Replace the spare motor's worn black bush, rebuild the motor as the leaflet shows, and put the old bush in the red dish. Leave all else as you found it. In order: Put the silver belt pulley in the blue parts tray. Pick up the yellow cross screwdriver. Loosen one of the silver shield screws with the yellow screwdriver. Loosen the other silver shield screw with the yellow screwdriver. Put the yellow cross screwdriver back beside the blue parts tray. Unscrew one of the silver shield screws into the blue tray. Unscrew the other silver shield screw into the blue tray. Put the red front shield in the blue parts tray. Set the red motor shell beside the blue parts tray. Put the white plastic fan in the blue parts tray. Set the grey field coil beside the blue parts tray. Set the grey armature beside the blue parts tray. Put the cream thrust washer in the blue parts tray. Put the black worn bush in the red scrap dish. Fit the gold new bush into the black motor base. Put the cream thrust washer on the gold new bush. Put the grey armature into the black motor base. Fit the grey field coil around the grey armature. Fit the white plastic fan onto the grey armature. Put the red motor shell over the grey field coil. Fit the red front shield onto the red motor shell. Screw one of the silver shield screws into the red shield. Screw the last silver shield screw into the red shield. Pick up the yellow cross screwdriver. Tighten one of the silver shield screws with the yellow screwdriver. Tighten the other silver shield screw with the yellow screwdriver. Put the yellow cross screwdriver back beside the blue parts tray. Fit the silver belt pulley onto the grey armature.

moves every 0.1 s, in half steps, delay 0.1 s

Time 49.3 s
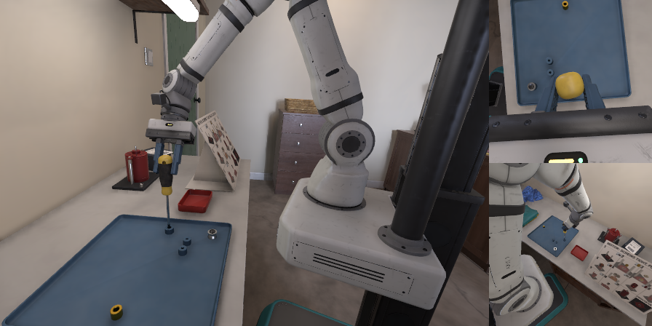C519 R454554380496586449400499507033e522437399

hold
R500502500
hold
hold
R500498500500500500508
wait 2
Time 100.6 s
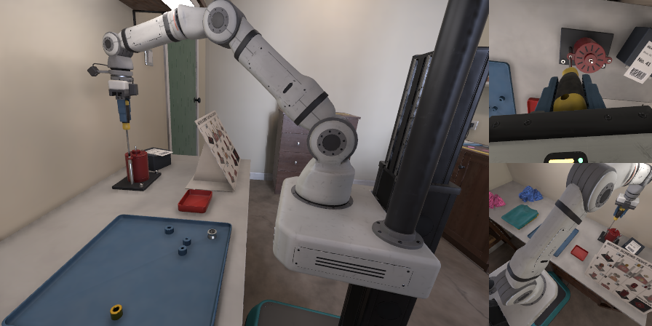C519 R398534449498600501474499597033e485462418

R500512500500438498500
R498510500500436498500
R502510500500436500500
R498510500500438498500
R498510500500438498500
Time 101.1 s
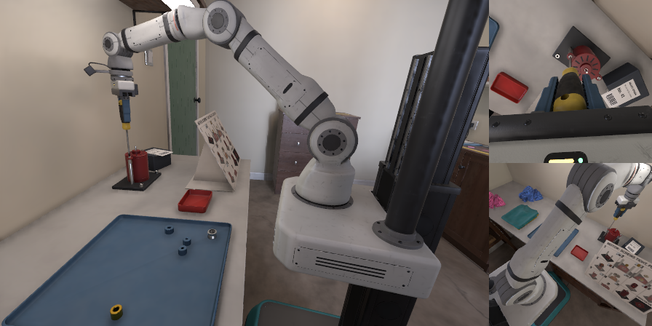C519 R398534449498600500428499569033e485462419

R498510500500438498500
R502510500500438500500
R502510500500438500500
R502510500500436500500
R498510500500436498500
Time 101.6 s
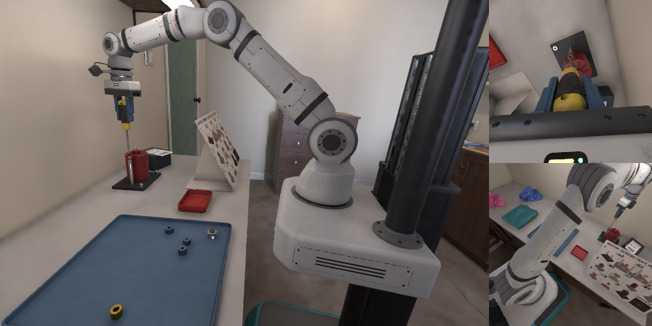C519 R397534450499600500403499523033e485463419

R498510500500438498500
R498510500500438498500
R502510500500438500500
R502510500500436500500
R502508500500442500500
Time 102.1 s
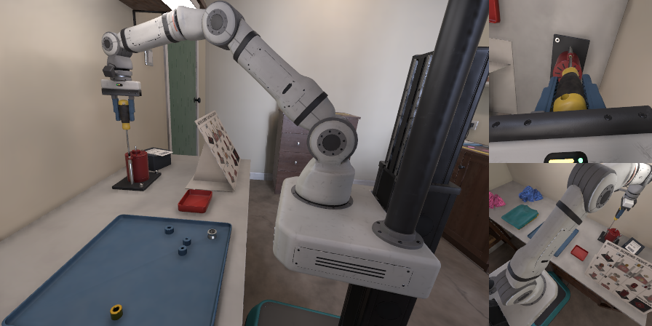C519 R397534449499600500405499469033e485463419

R498502500500466498500
R498498500500492498500
R500498500500506500500
R504498499500508502500
R504496499
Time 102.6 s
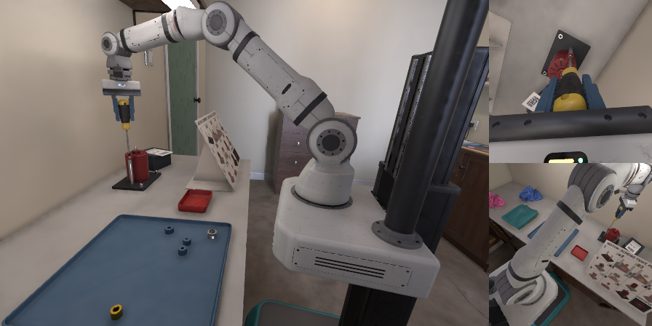C519 R397534449500600499412499453033e485463419

R500496500
R500496500
R500494500
hold
hold
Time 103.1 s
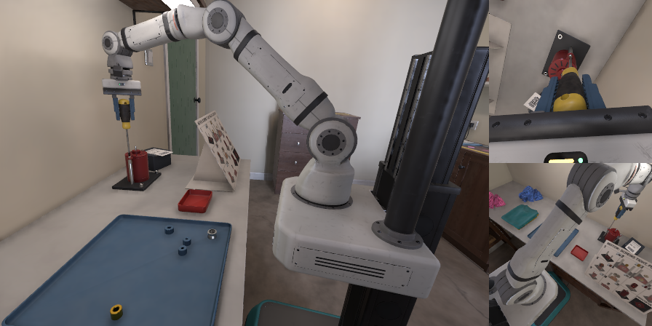C519 R397533449499600499411499454033e485462419

hold
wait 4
R502498500500506500500
R500498500500536500500
R500498500500568500500
R500500500500586500500
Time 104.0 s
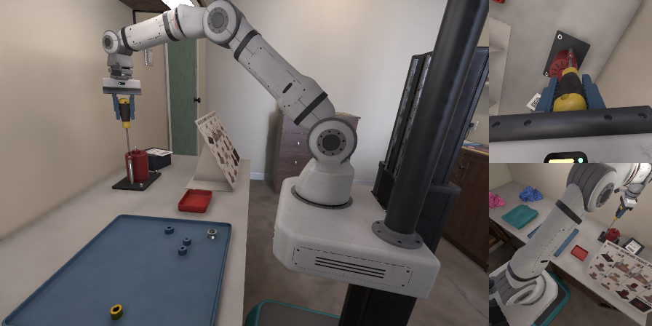C519 R397533449499600499405499468033e485462419

R500500500500590500500
R500498500500592500500
R500498498500592500500
R500500498500590500500
R500500500500590500500
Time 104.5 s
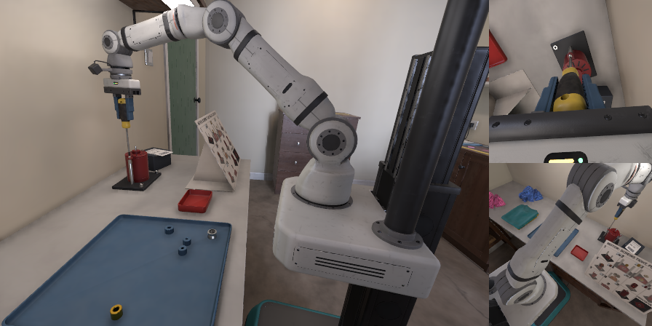C519 R397533449499600500411499546033e485462418

R503500504498592500500
R502498502498592500500
R500498500500592500500
R500498498500590500500
R500500500500590500500
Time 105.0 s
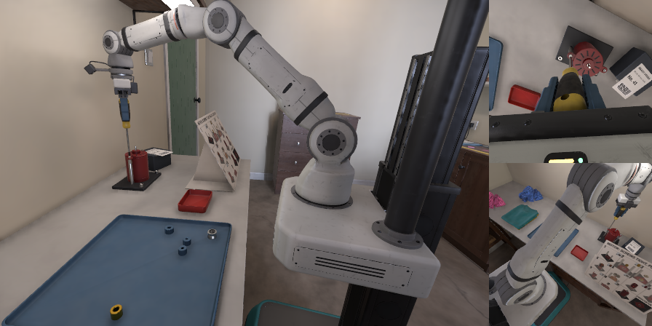C519 R398533449499600501471499596033e485462419

R502498500500590500500
R500498500500592500500
R500500498500592500500
R500500500500592500500
R500500500500590500500
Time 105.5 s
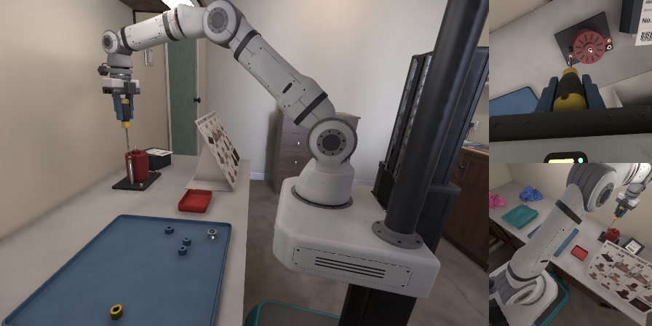C519 R398533449500600501549499587033e485462418

R500498500500590500500
R500498500500586500500
R500498500500556500500
hold
R500500500500504500500
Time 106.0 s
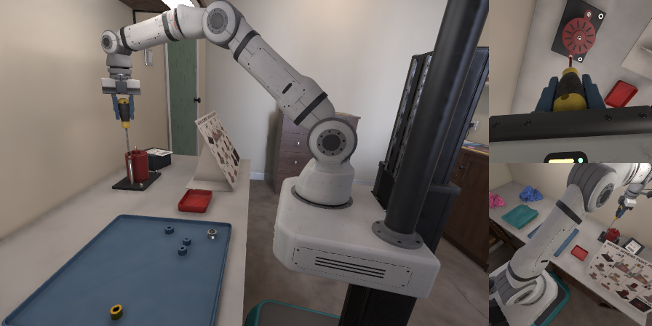C519 R398533448501600501591499541033e484463418

hold
hold
hold
R502500500
R502502500
R500504500
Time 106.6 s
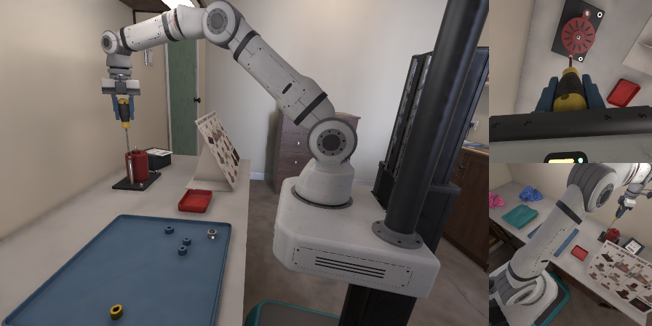C519 R398533448501600501592499540033e485463418

R500504500
R500506500
hold
R500506500
R500504500
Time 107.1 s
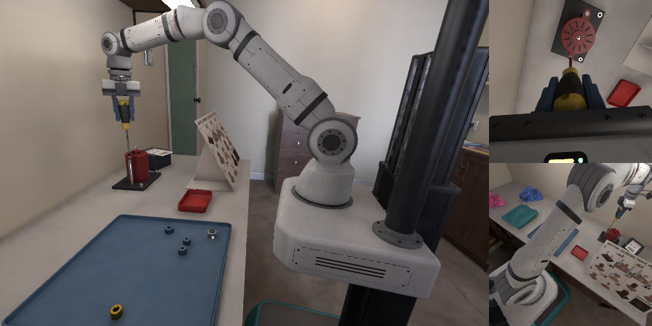C519 R398534448501600501592499540033e484463418

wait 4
R500506500
hold
R500508500
hold
R500510500500488500500
R500510500500466500500
R500510500500450500500
R498510502498444498500
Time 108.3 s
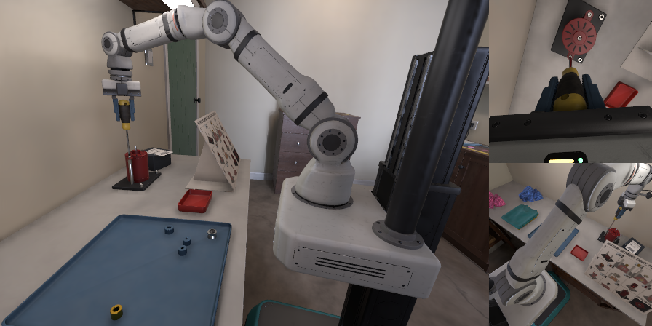C519 R398534448500600502585499553033e485462418

R498510502498442498500
R500510500500442500500
R500510500500442500500
R500510500500442500500
R498510500500442498500
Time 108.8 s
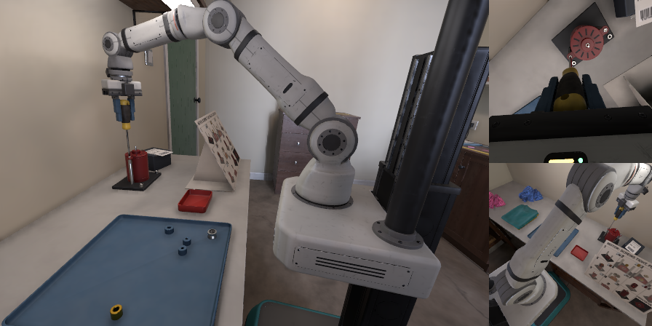C519 R398534449500600501549499587033e485463419

R500510500500442500500
R500510500500442500500
R500510500500442500500
R498508500500444498500
R498510500500442498500
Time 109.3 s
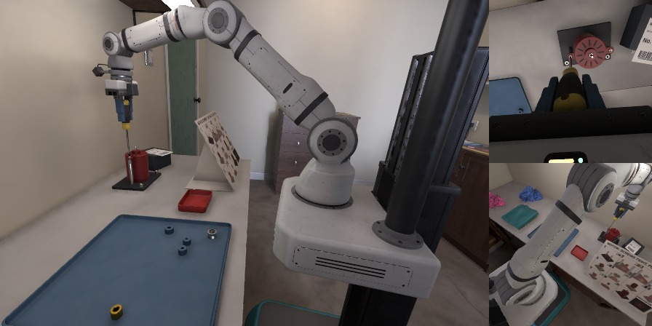C519 R398534449499600501501499600033e485463419

R500510500500442500500
R500510500500442500500
R500510500500442500500
R498510500500442498500
R500510500500442500500
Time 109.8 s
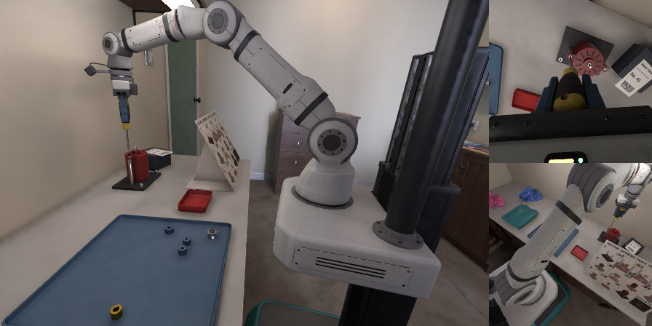C519 R398534449499600500453499588033e485463419

R500510500500442500500
R500510500500442500500
R502510500500442500500
R498510500500442498500
R498510500500442498500
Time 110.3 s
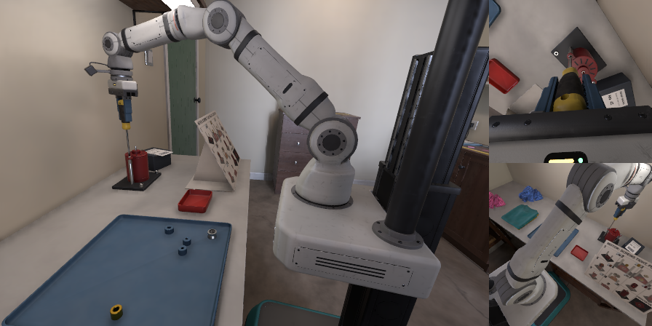C519 R398534449498600500416498555033e485462419

R498510500500442498500
R500510500500442500500
R500510500500442500500
R500510500500444500500
R500510500500444500500
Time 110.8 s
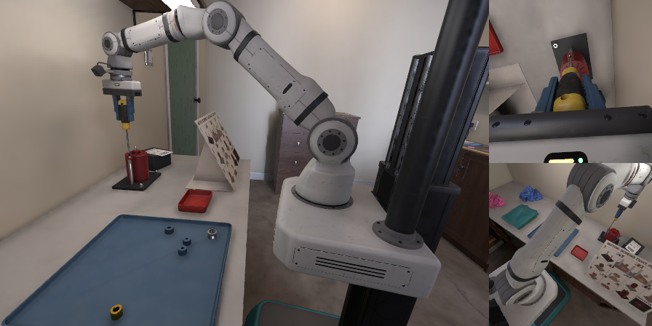C519 R397534450499600500400499508033e484463419

R500510500500442500500
R498508500500442498500
R498510500500442498500
R500504500500456500500
R500498502498480500500
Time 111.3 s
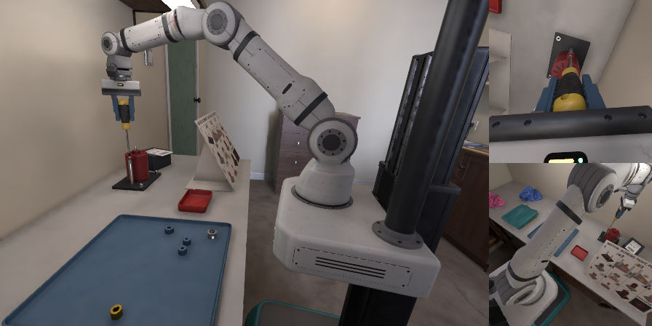C519 R397534449500600500409500460033e484463419

R500496502498500500500
R500496500500510500500
R502496498
R502494498
R500494500
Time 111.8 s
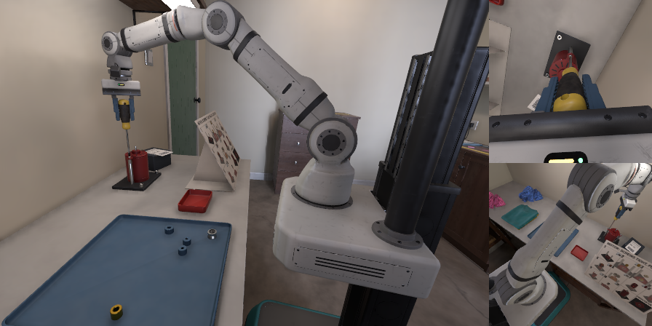C519 R397533449500600499409499460033e485463419

R500494500
hold
hold
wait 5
R500498500500520500500
R500498500500554500500
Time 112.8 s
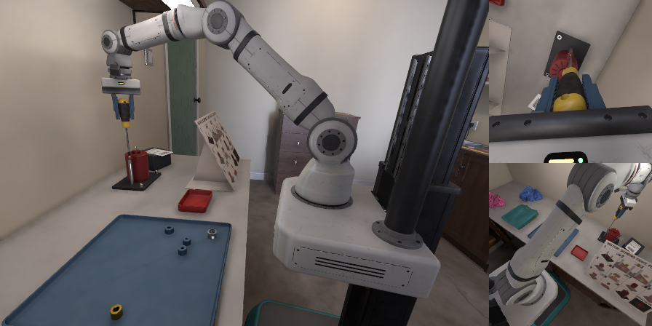C519 R397533449500600499408499460033e485463419

R500498500500580500500
R500500500500588500500
R500498500500590500500
R502498500500592500500
R502498500500592500500
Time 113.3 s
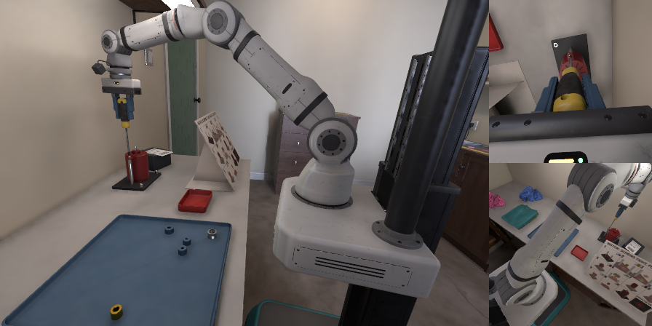C519 R397533450499600500404499529033e485463419

R500500500500590500500
R500500500500590500500
R500500500500592500500
R502498500500592500500
R500498500500590500500
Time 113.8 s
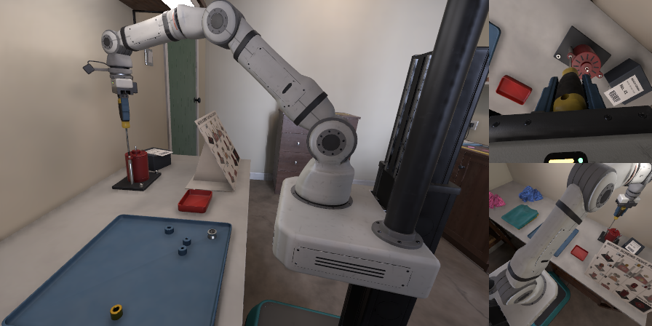C519 R398533449499600500455499589033e485463419

R500498500500590500500
R500500500500592500500
R502500500500592500500
R500500500500592500500
R500498500500590500500
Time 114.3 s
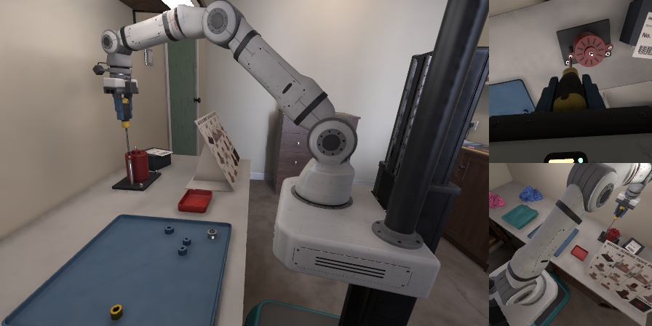C519 R398533449500600501533499595033e485463418

R500498500500590500500
R502500500500592500500
R502500500500592500500
R504500499500572502500
R502498500500538502500
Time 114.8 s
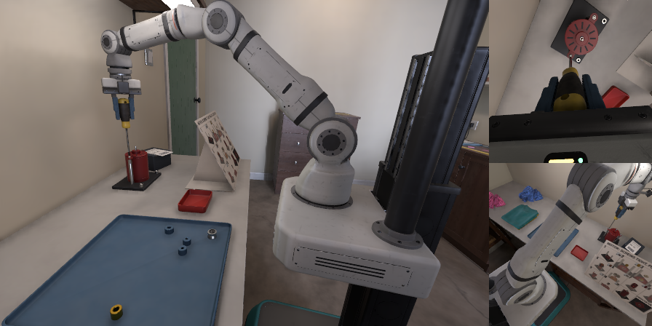C519 R398533448501600501590499543033e485462418

hold
hold
hold
hold
hold
hold
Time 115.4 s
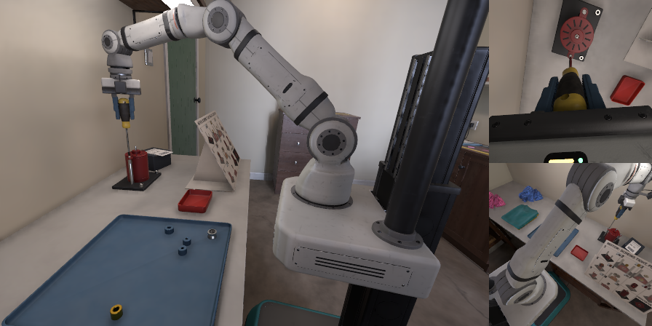C519 R398533448500600501594500534033e485462418

hold
hold
R502498502
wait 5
R500500500
R500502500
R500504500
R500506500
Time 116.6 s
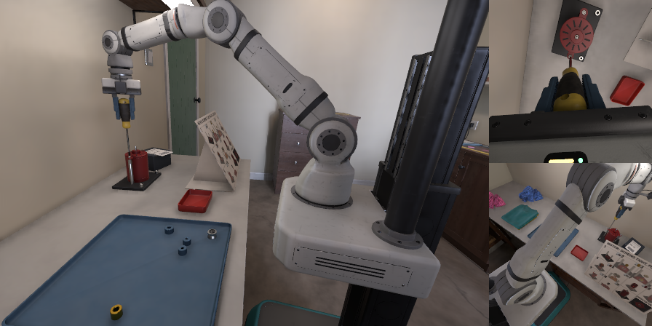C519 R398533448500600501594500534033e485462418

R500506500
R500506500
R502506500
hold
hold
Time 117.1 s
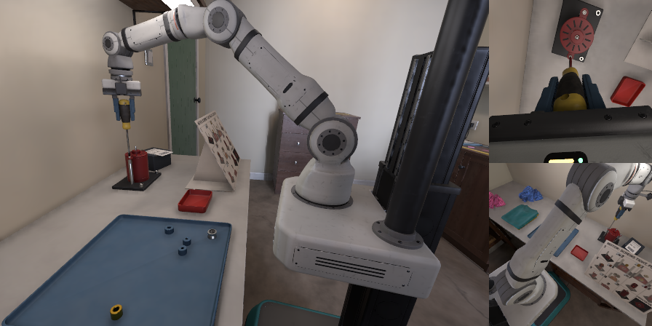C519 R398534448500600501594500534033e485462418

R500504500
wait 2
R500506498
R500508498
hold
R500510500
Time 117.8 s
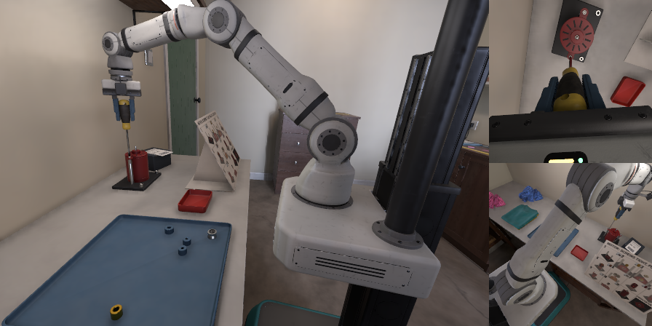C519 R398534448500600501594500534033e485462418

R498510502498488498500
R498510498500468498500
R498510498500450498500
R502510498500444500500
R502510502498442500500
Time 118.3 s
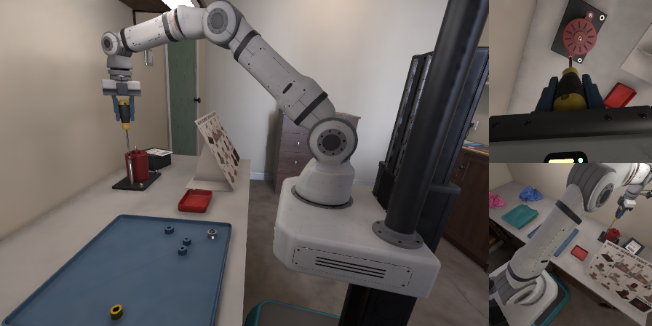C519 R398534448500600502583499556033e485462418

R498510502498442498500
R500510500500442498500
R498510500500442498500
R502510500500442500500
R498510500500442498500
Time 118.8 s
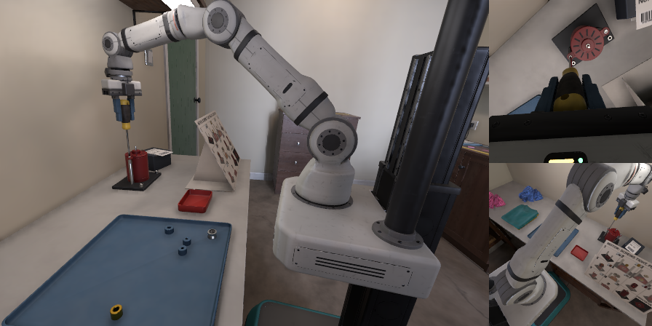C519 R398534449499600501546499589033e485463419

R502510500500442500500
R502510500500442500500
R502510500500442500500
R498510500500442498500
R498510500500442498500
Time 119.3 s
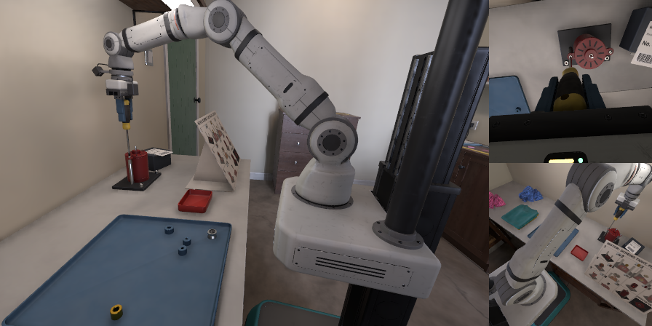C519 R398534449498600501498499600033e485462419

R498510500500442498500
R502510500500442500500
R502510500500442500500
R502510500500442500500
R498510500500442498500
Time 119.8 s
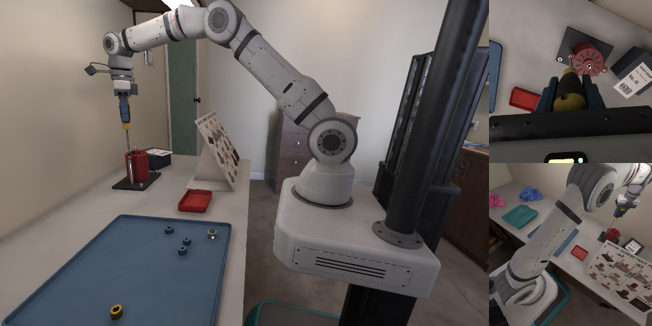C519 R398534449498600500450499586033e485462419

R498510500500442498500
R498510500500444498500
R502510500500444500500
R502510500500442500500
R502510500500442500500
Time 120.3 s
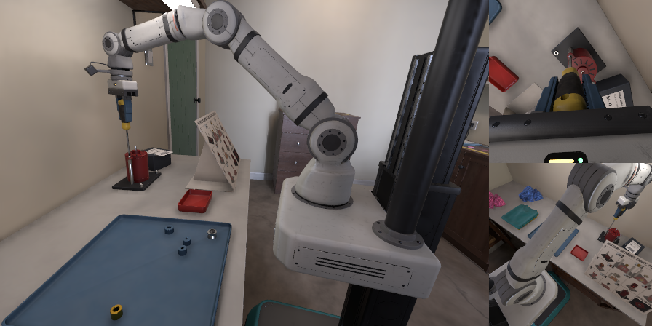C519 R398534450498600500415499552033e485462419

R498510500500442498500
R498510500500442498500
R498510500500442498500
R500510500500442500500
R500510500500442500500
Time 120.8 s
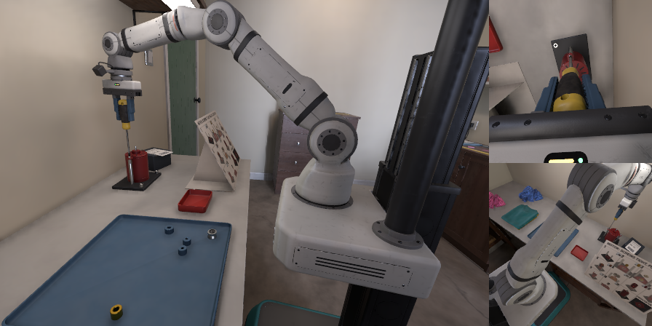C519 R397534450499600499400499504033e484463419

R500510500500442500500
R500508500500442500500
R502504500500456500500
R502498500500482500500
R502498500500500500500
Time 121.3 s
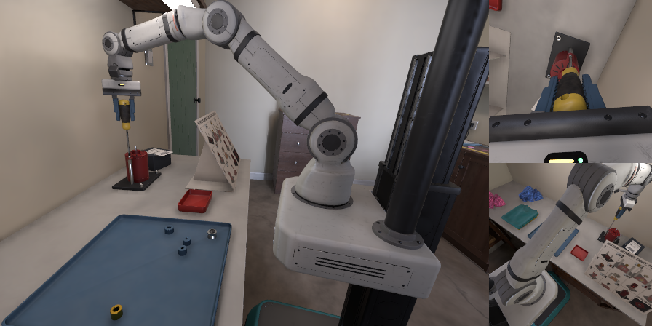C519 R397534450499600499408499462033e485462419

R498498500500508498500
R498496500500508498500
R498496500
R502494500
R502492500
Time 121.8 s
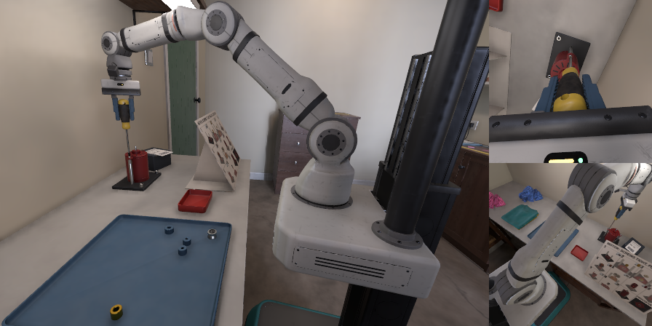C519 R397534450500600499406500466033e484463419

hold
hold
hold
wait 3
R502498500
R504498499500520502500
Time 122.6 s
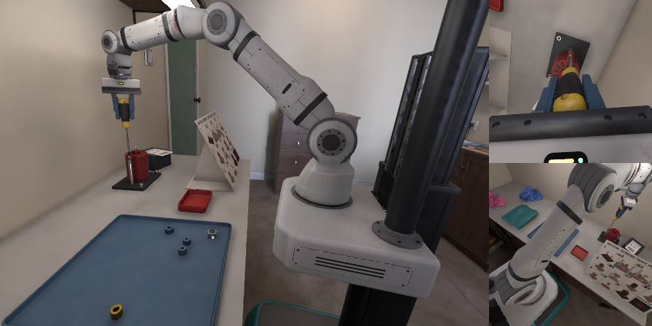C519 R397533450500600499406500466033e484463419

R504498499500554502500
R500498500500580500500
R498500500500590498500
R498500500500590498500
R502500500500590500500
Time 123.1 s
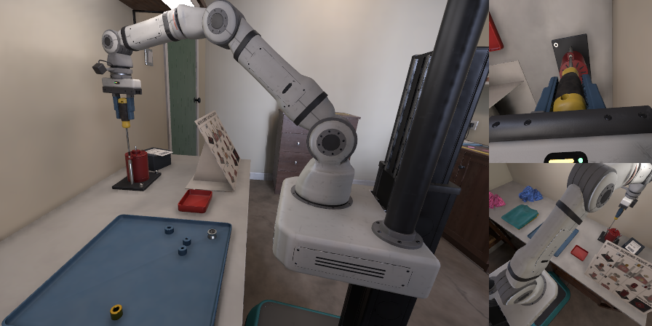C519 R397533450500600499404500528033e485463419

R502498502500590500500
R502498502500592500500
R500498500500592500500
R500498500500590500500
R500498500500590500500
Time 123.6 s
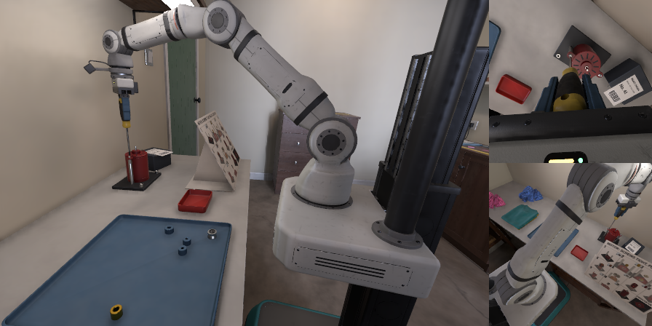C519 R398532449499600500454499589033e485462419

R500500500500592500500
R502500500500592500500
R502498498500590500500
R500498500500590500500
R500498498500592500500
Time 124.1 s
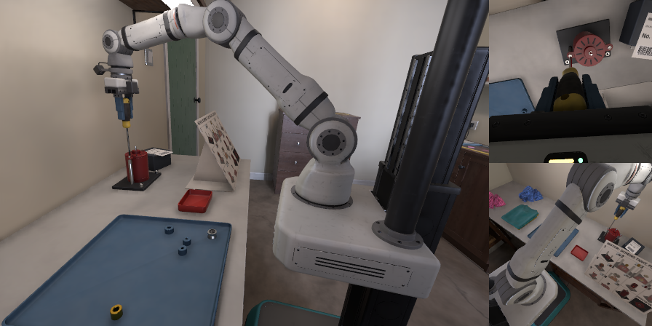C519 R398532449500600501531499595033e485462419

R500500498500592500500
R500498500500592500500
R500500500500590500500
R500500500500590500500
R500500498500572500500
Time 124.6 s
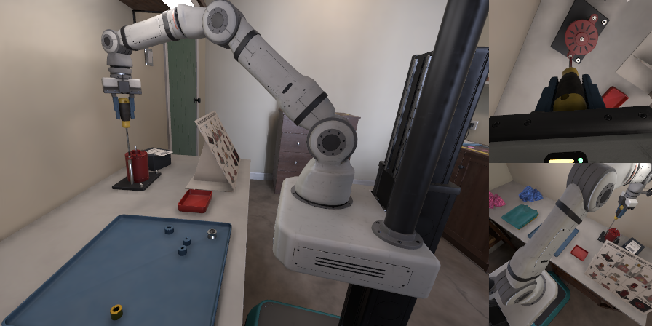C519 R398533448501600501590499544033e485462418

R500498500500538500500
hold
hold
R500500500500500500500
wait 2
R502498500
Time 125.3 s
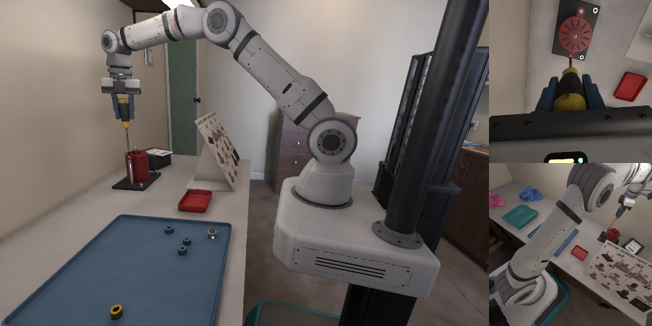C519 R398533448501600501596499528033e484463419

hold
hold
hold
hold
R500498500
hold
hold
R500500500
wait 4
R500502500
R500504500
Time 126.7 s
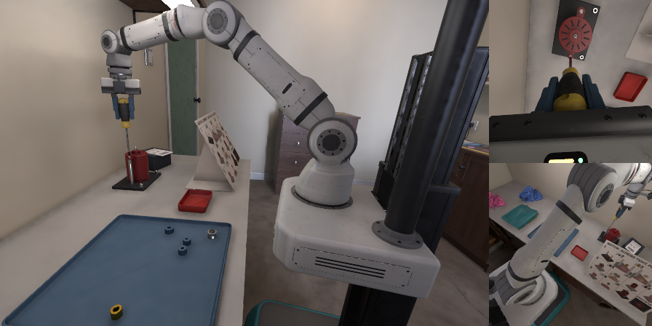C519 R398533448501600501596499528033e484463419

R500506500
R500506500
R502506500
hold
hold
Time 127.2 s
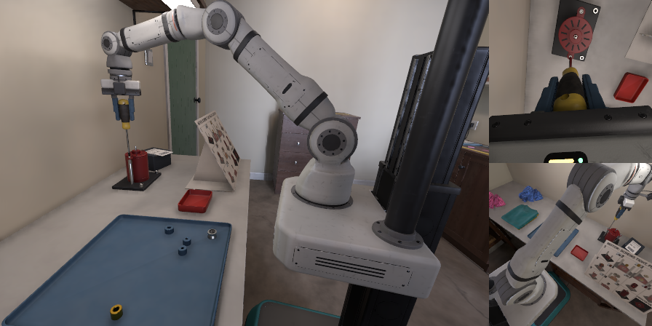C519 R398534448500600501596499528033e484463418

hold
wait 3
R500506500
R500508500
hold
hold
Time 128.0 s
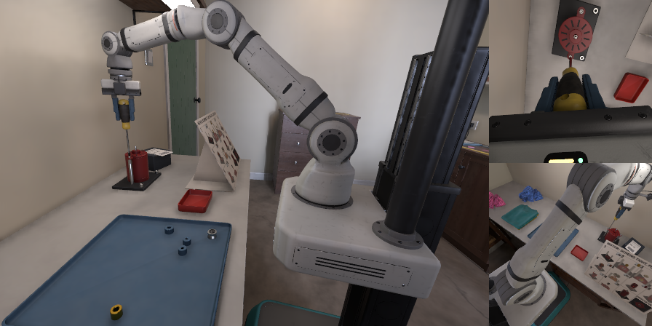C519 R398534448501600501596499528033e484463419

R502508498500490500500
R502508498500468500500
R502508500500450500500
R498508502498442498500
R498510502498442498500
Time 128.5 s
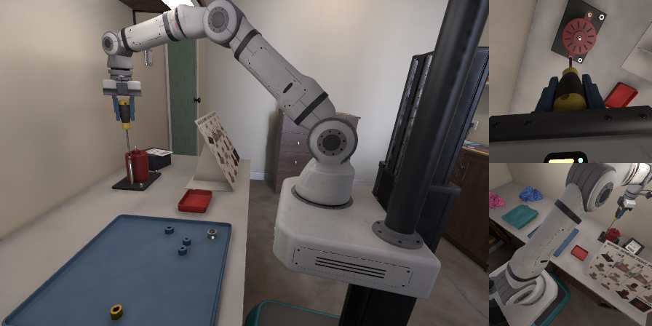C519 R398534448500600501584500554033e485462418

R498510500500442498500
R502510500500442500500
R502510500500442500500
R502510500500442500500
R498510500500442498500
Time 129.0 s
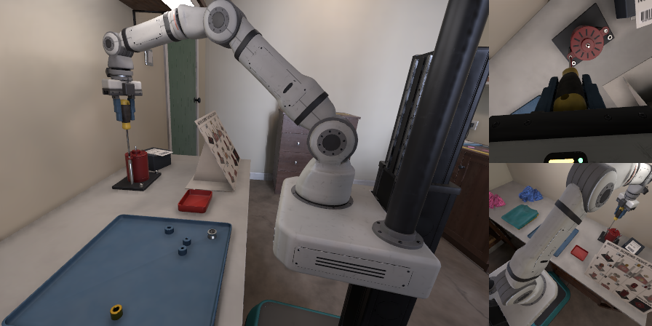C519 R398534449499600501548500588033e485462419

R498510500500442498500
R498510500500442498500
R502510500500442500500
R502510500500442500500
R498510500500442498500
